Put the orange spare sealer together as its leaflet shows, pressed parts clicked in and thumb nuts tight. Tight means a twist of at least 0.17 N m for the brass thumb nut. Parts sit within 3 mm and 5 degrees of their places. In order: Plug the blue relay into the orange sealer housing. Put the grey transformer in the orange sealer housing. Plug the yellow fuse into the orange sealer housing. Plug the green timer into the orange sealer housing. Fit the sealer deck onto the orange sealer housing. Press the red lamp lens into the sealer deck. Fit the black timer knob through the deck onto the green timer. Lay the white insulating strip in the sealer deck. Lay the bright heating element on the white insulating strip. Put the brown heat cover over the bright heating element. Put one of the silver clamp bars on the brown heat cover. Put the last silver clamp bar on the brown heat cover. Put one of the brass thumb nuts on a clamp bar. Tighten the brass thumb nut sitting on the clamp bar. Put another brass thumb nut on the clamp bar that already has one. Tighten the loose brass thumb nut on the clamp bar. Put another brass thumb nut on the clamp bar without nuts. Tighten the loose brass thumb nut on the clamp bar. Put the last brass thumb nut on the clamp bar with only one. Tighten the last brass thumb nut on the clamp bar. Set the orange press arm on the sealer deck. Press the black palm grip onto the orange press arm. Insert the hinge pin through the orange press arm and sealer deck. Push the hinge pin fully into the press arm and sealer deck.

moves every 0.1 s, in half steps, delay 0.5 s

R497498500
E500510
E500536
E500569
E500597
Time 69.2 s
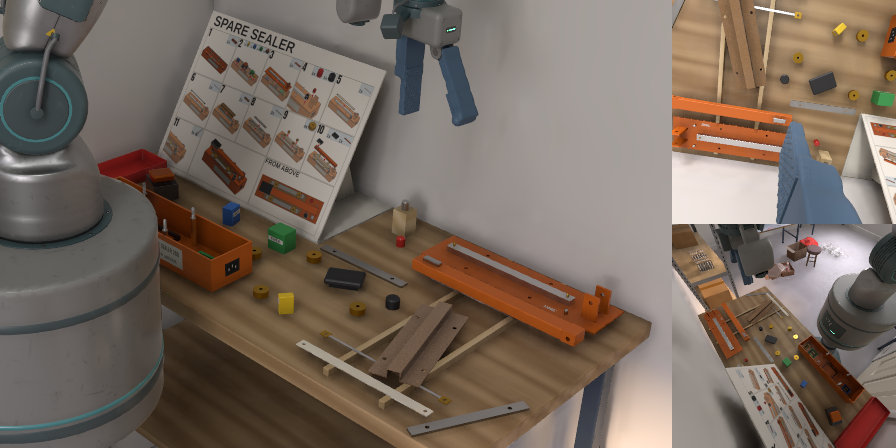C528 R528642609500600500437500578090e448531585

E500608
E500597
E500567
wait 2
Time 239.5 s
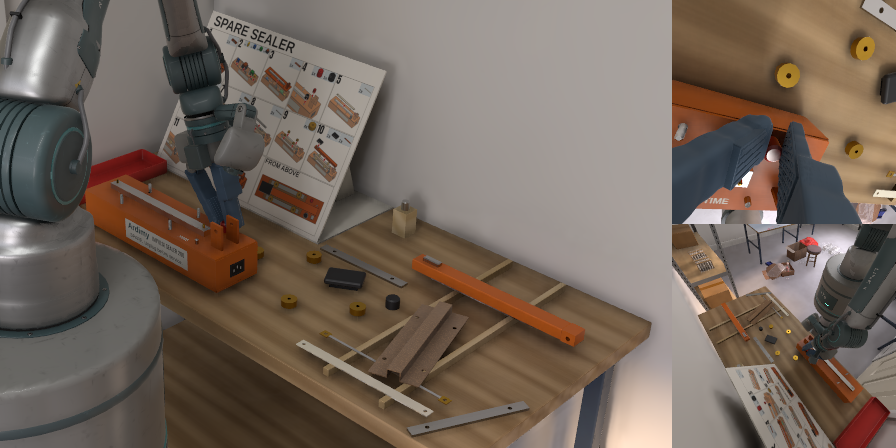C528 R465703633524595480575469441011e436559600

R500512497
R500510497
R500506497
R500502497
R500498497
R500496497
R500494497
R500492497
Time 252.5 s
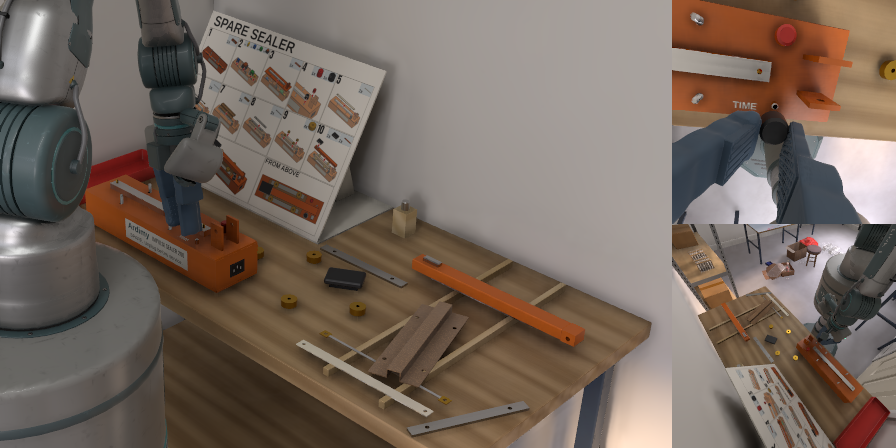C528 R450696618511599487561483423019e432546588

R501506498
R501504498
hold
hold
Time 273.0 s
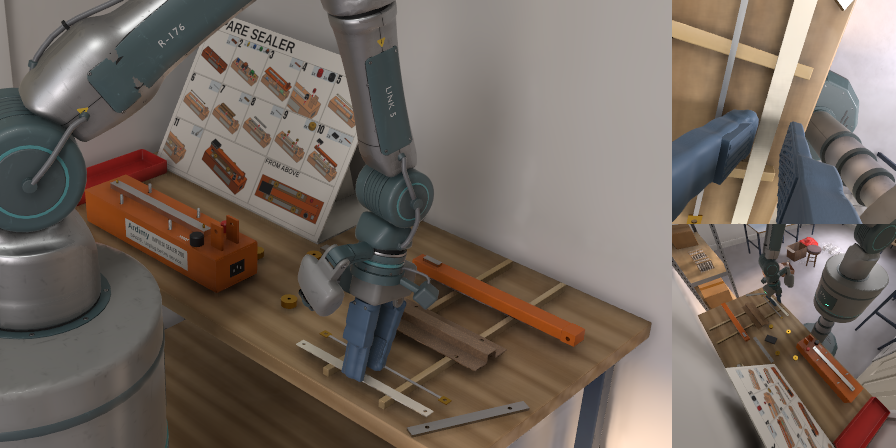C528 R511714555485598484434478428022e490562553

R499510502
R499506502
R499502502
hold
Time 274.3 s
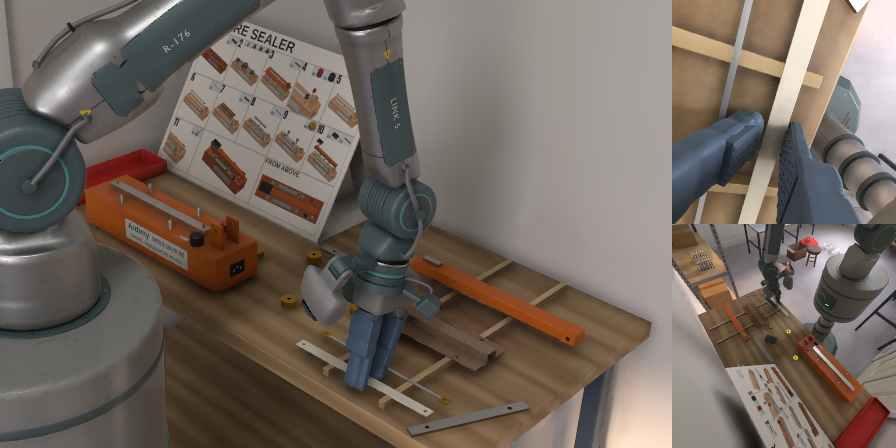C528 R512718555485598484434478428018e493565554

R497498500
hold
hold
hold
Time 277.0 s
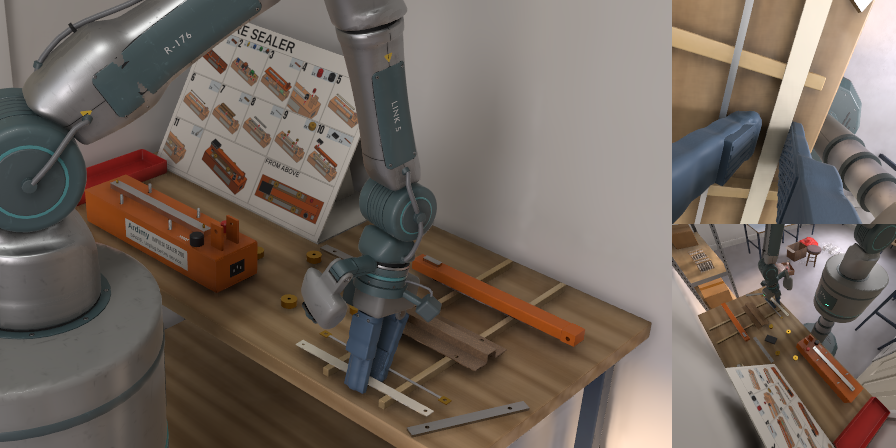C528 R512719555484597484434478428016e493566554

hold
R497492500
R497488500
R497484500
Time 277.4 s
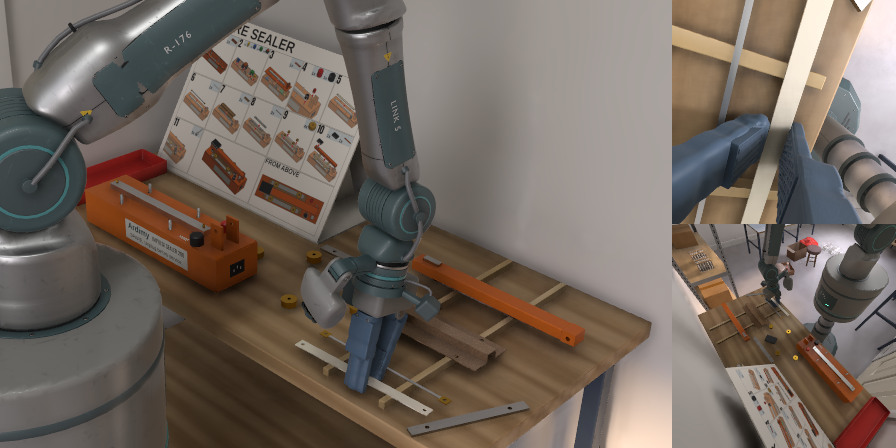C528 R512719555485597484434478428013e493566554

R497482500
R499480502
R499480502
R498484499
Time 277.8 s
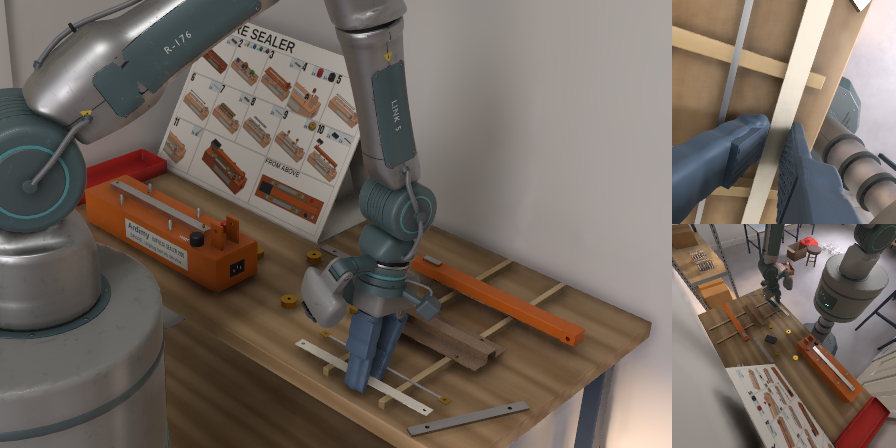C528 R512718555485597484434478428013e493565554

R498488499
hold
R497496500
hold
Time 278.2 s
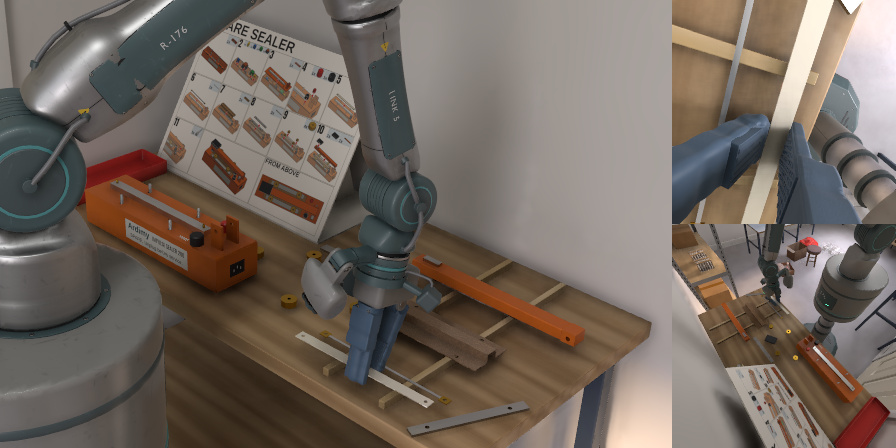C528 R512715555485597484434478428013e491562553

hold
R495478506
R490456515
R483432523
R481420528
R476416534
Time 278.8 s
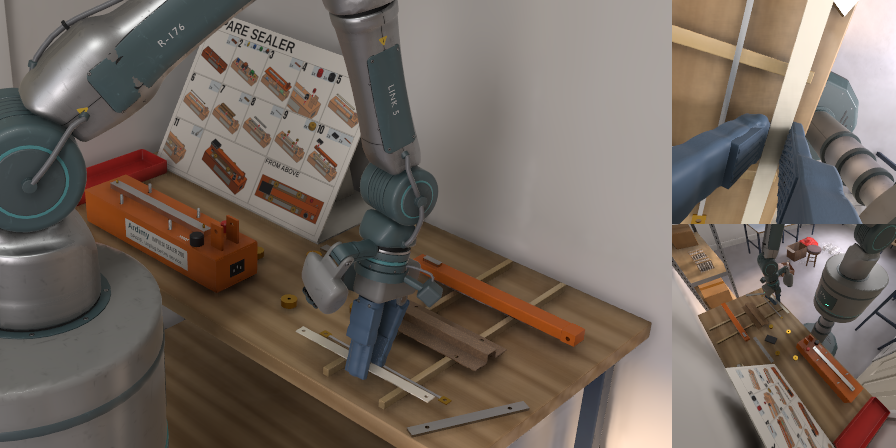C528 R512713555484597484434478428013e490561553

R469426542
R456450554
R445474566
R437492573
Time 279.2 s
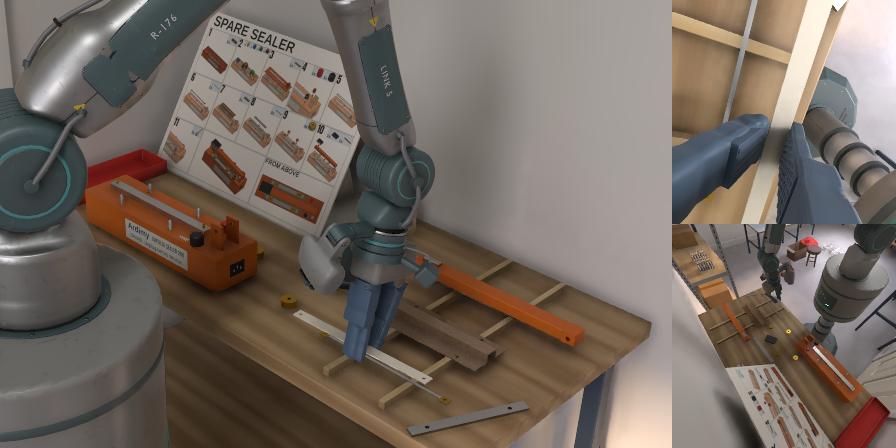C528 R510706557485598484434478428013e485555553

R436496574
R437498573
R439496571
R439498571
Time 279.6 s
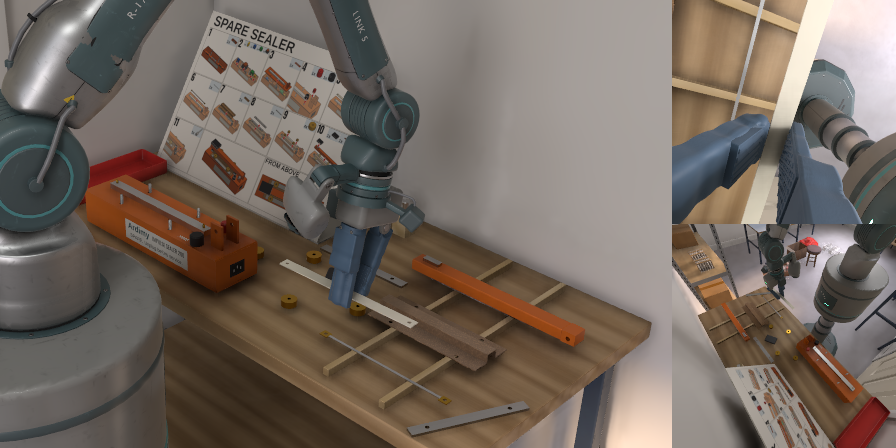C528 R503691568485597483434478428013e470545557

R437498573502502501500
R436498574
R436498572
R436498572
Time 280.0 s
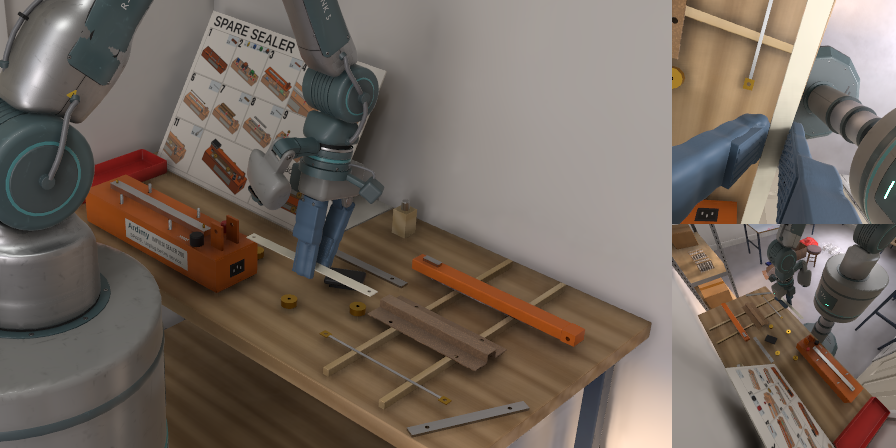C528 R490690583485597483434477428013e463544565

R439498572
R439498575
R438498573
R438498573
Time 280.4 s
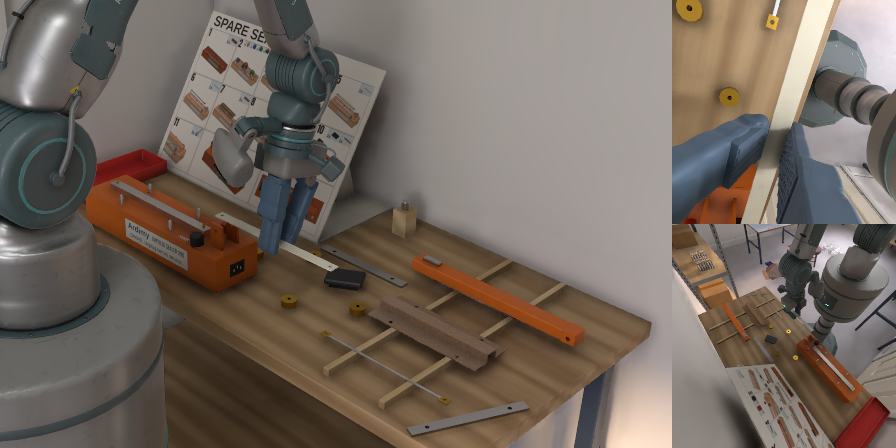C528 R477690599485597483434477429013e455545574

R439500572502502501500
R439500572
R440498572
R441498571
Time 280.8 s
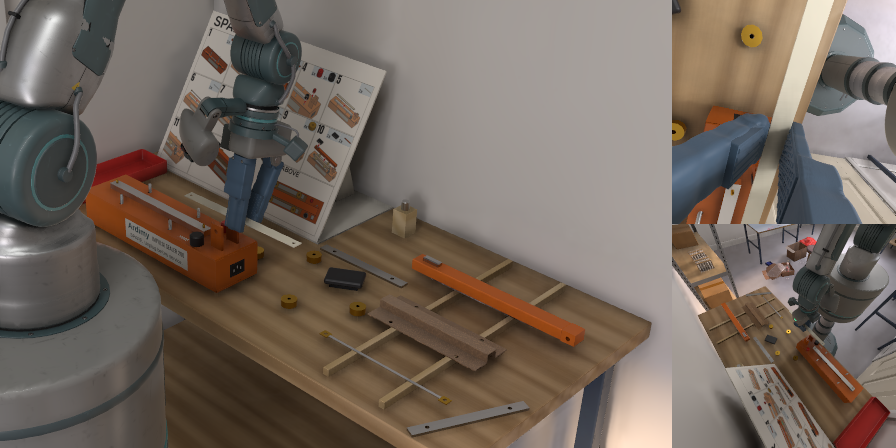C528 R465690614485597483434477429013e447547582

R441498571
R442502566
R447506560
R463516542
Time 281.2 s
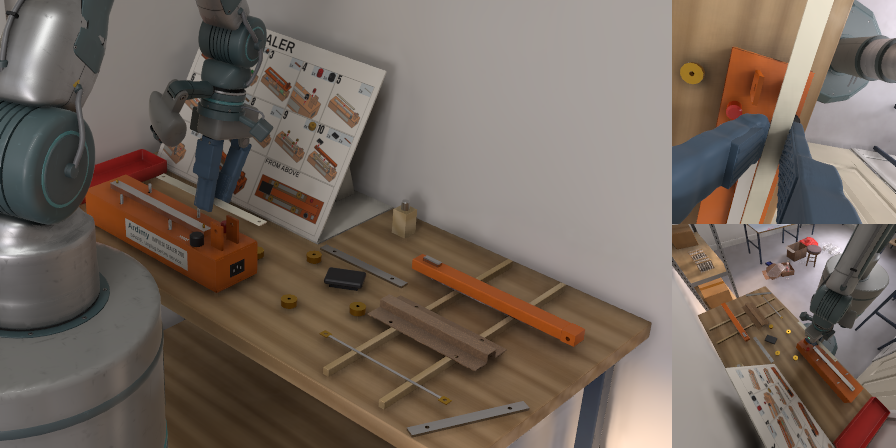C528 R452690629485597483433477429013e440550589

R478524523
R488528511
R492526506
R492520504
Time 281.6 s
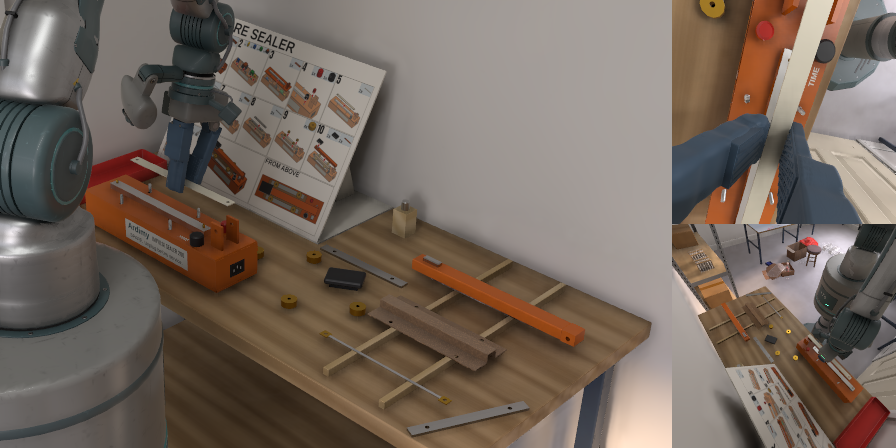C528 R440690644485597483433477429013e433555596

R494512501
R498506499
hold
hold
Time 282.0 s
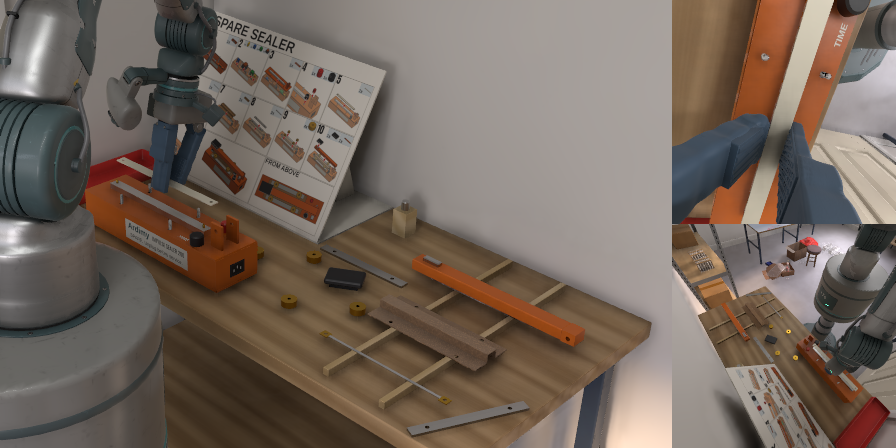C528 R435696649484597483433477429013e432560601

R500496497
hold
hold
hold
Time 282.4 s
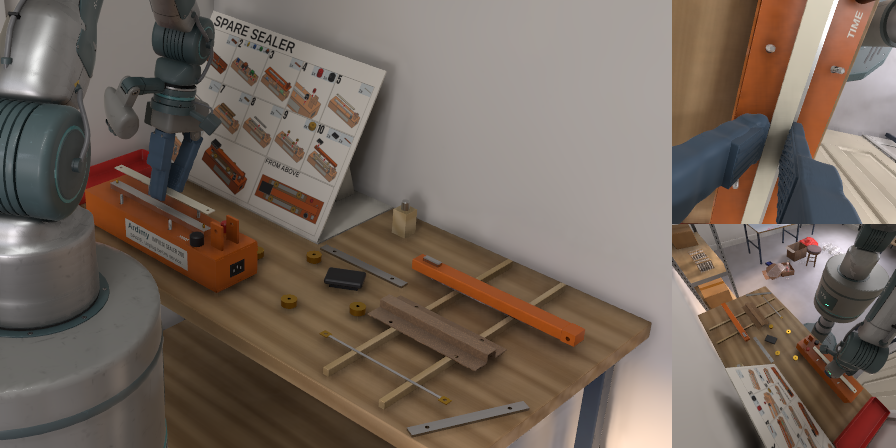C528 R434699650484597484433477429013e432561602

R501496496
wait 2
R501498496
hold
R498498496
R495500493
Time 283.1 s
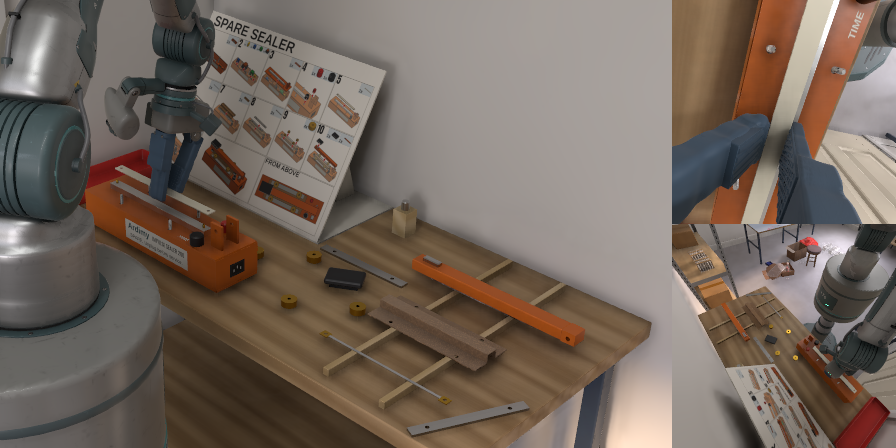C528 R435698650484597484433477429013e432561602

R493502489
R492502485
R493504486
R495506491
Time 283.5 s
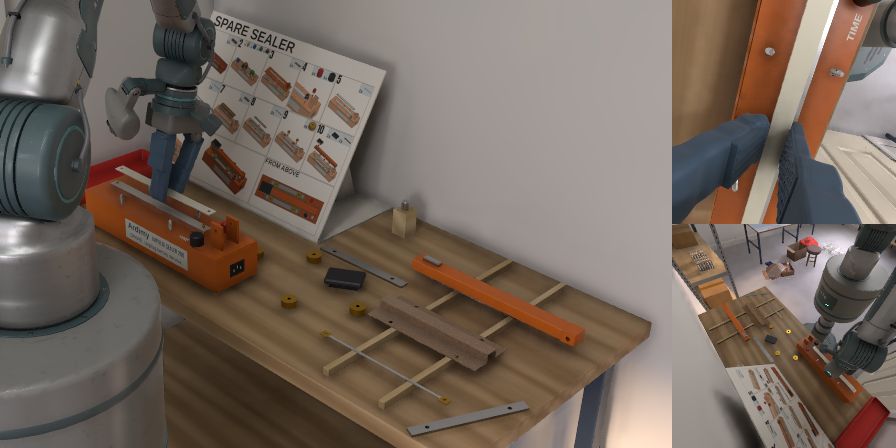C528 R435699649484597484433477429013e432561602

R497508495
R500506497
R500502497
hold
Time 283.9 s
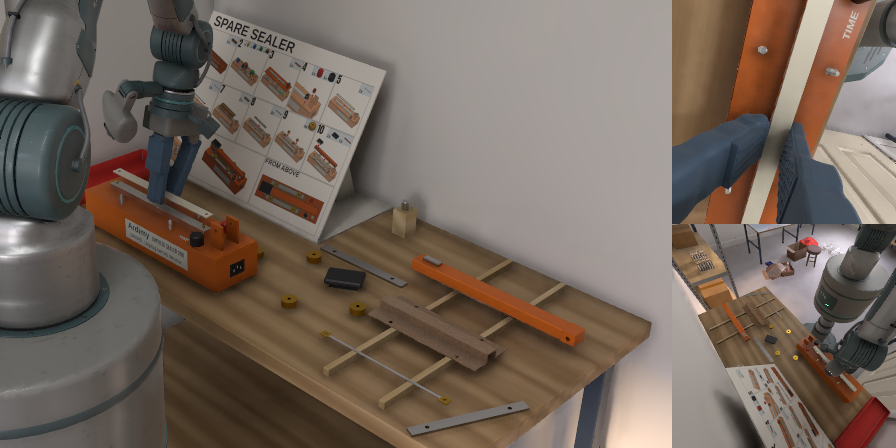C528 R433699648484597484433477429013e431560602

hold
R498498499
R498500499
R498502499
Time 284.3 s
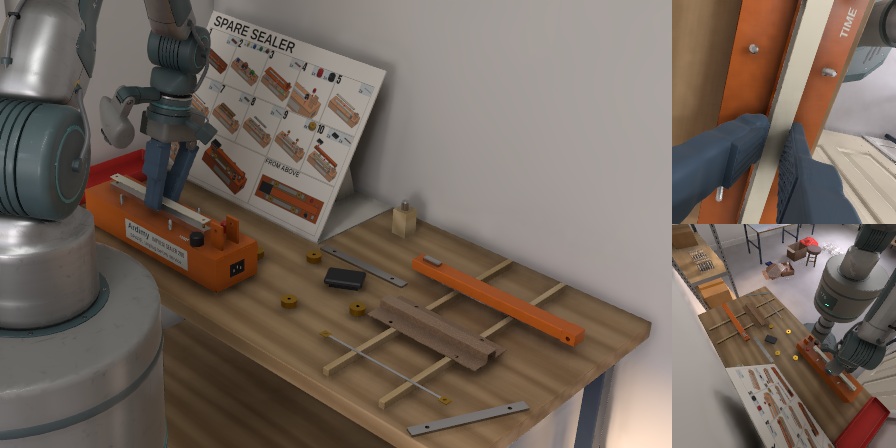C528 R433701647484597483433477429013e432561603

R500502497
R500502497
R498502496
hold
R500500497
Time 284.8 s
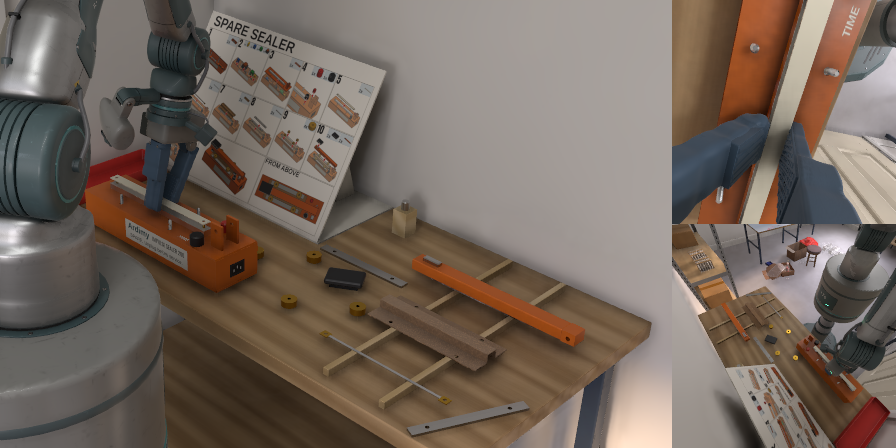C528 R433702647484597484433477429013e431562603

hold
hold
hold
R500502497500500500514
R498502499500500500503
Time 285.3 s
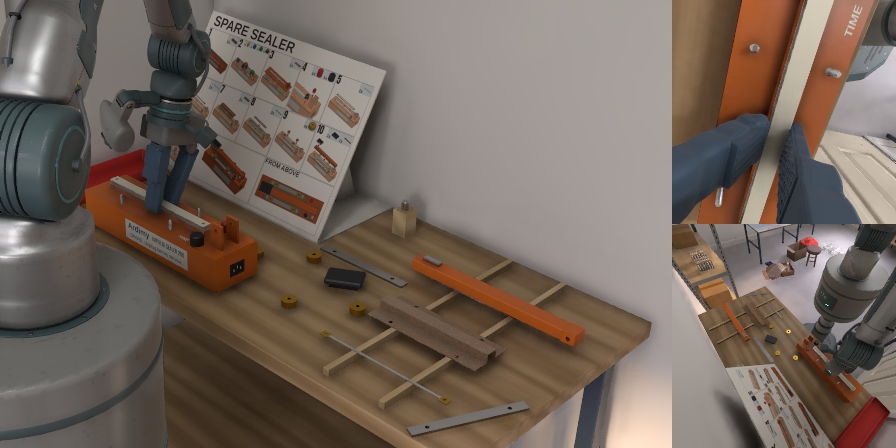C528 R433703647484597484433477429013e432562603

R498500499500500500507
hold
R498494496
hold
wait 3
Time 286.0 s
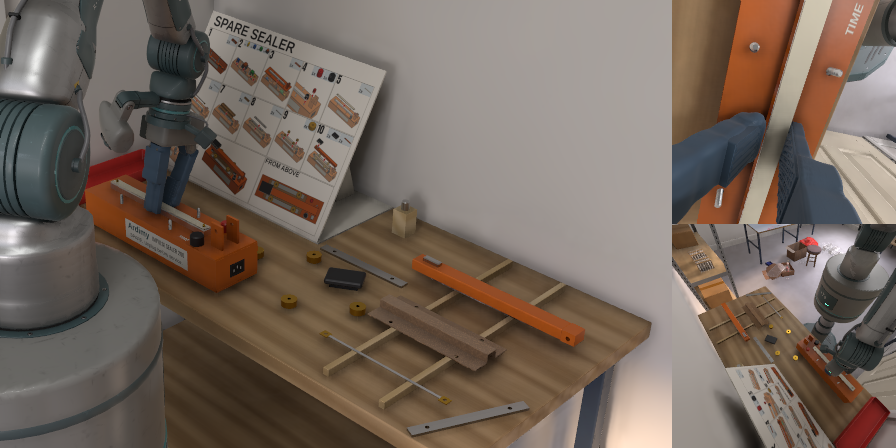C528 R433703647484597484433477429017e432562603

hold
R501488496
R501476496
R501462496
R502454494
R510450488
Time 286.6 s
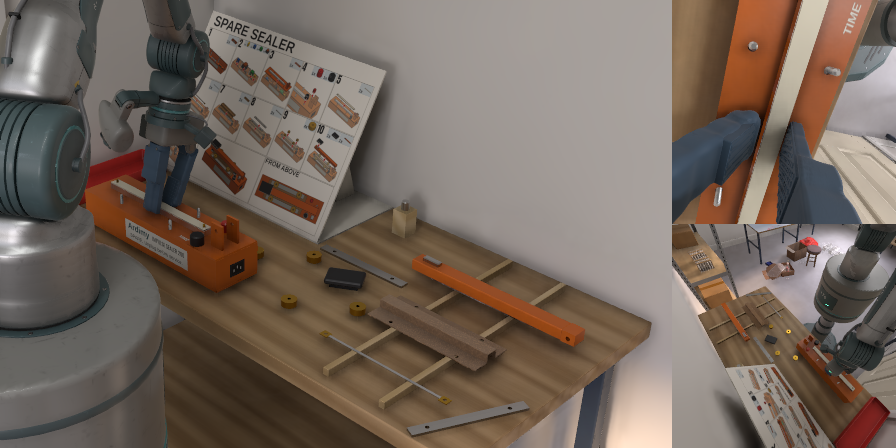C528 R432703647484597484433477429021e431562603

R520452475
R540466458499500502500
R559482442
R569494432
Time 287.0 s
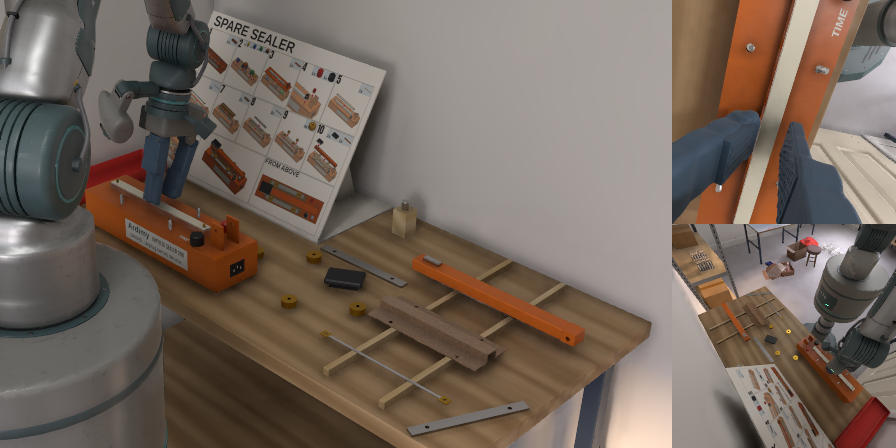C528 R433696647484597484433478429021e431558600

R570496431497500500503
R568496429496500502500
R570496430497500500497
R569496430497500500500
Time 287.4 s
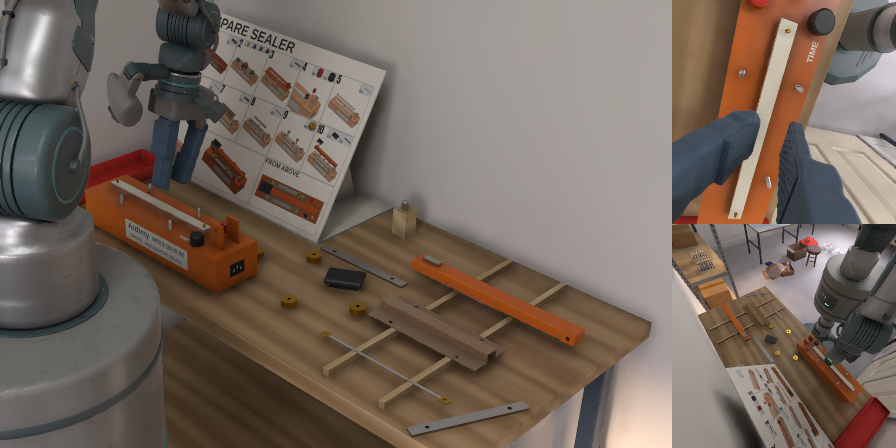C528 R440690639484597484433477429021e435552593

R569496430
R569496432497500500500
R569498432497500500500
R567506431
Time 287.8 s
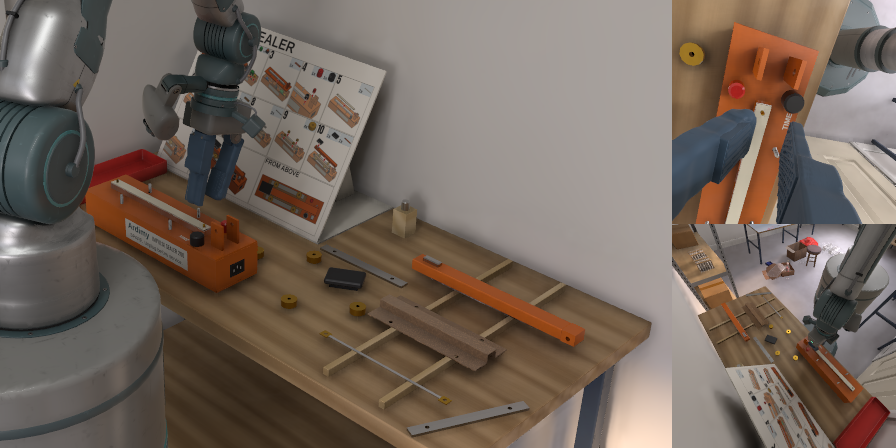C528 R455689625482597483433475430024e444549586

R568516429
R565528429
R561534431498500499500
R557538433
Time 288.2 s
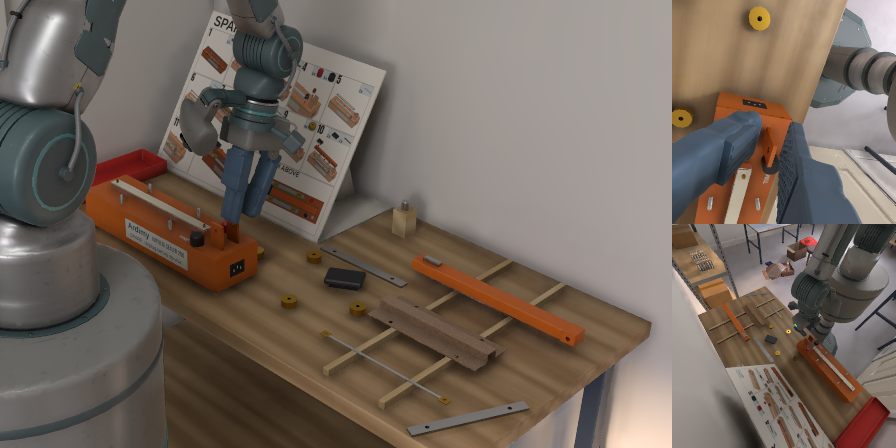C528 R468689613481596481434474430019e450547581

R557538433
R557538433
R557538436
R546540450
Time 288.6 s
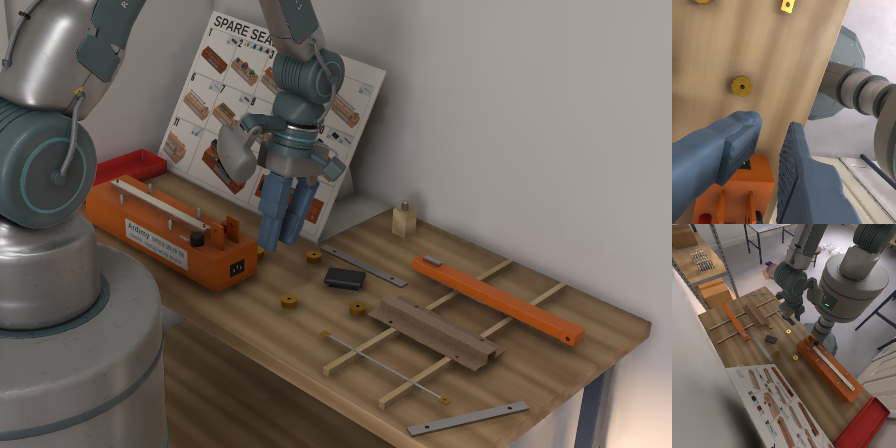C528 R483694597481596481434473430019e463550575

R531544466
R512544484
R502538494
R500526500
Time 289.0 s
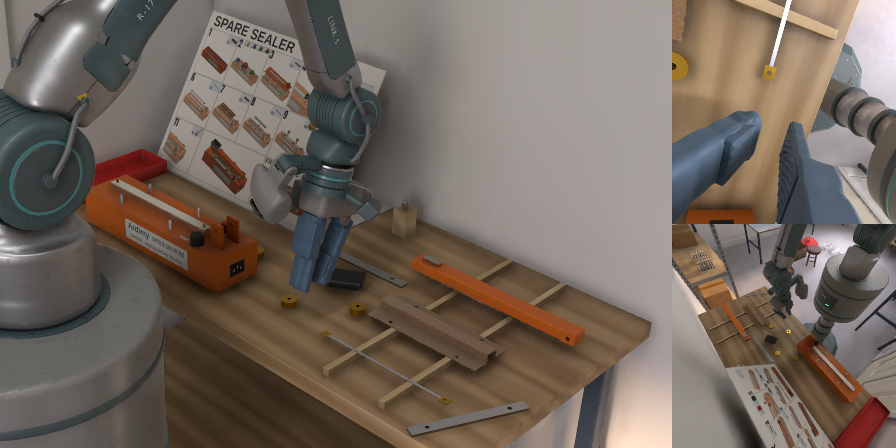C528 R495702584480596481434473430019e474555570

R500518500
hold
R497502500
hold
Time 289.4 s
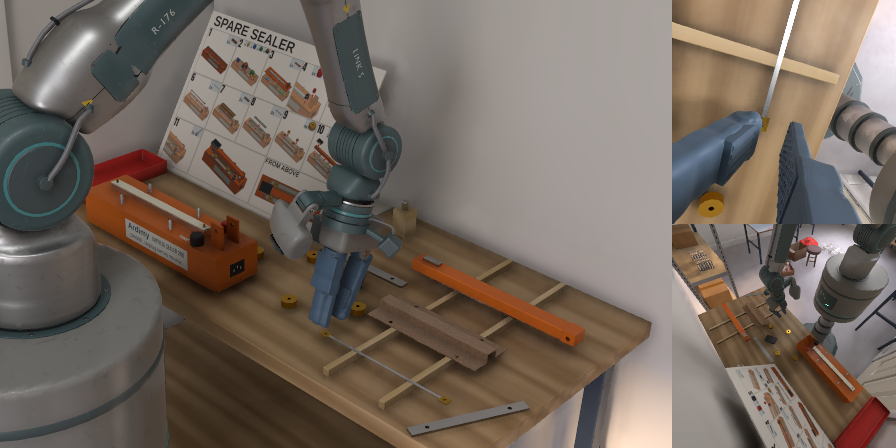C528 R499711579481596481434473430019e480560570

hold
hold
hold
hold
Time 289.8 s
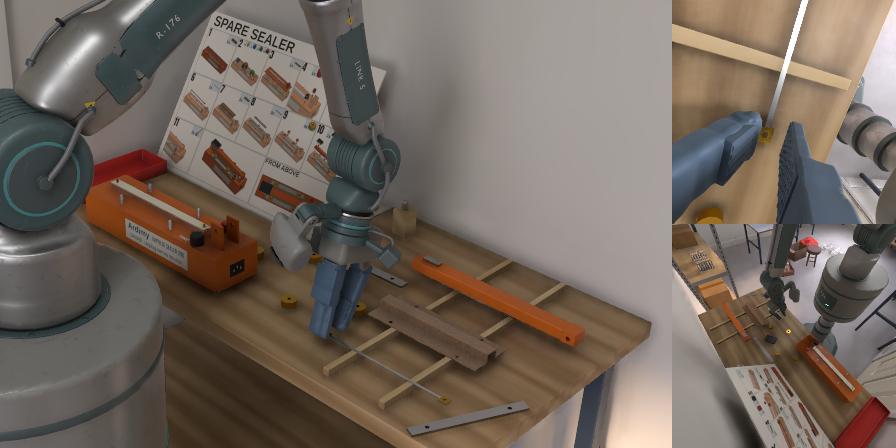C528 R499714579481596480434473430019e482564571

R499498502
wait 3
E508500
E529500
E560500
